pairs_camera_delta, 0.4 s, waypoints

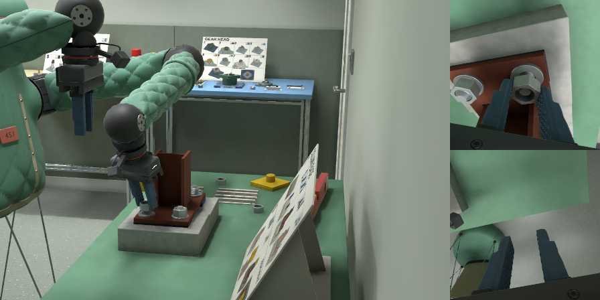R -267 -44 1249, -2 97 25, -15 24 -96, 28. L -184 121 1543, 17 86 47, -82 -14 56, 30. Camera 602, 2 -97 -24

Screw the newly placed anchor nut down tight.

R: position x=+0 y=+0 z=+0 | L: position x=-2 y=+0 z=+1 rotation rx=+0.0 ry=+17.5 rz=+4.8 grip=-4
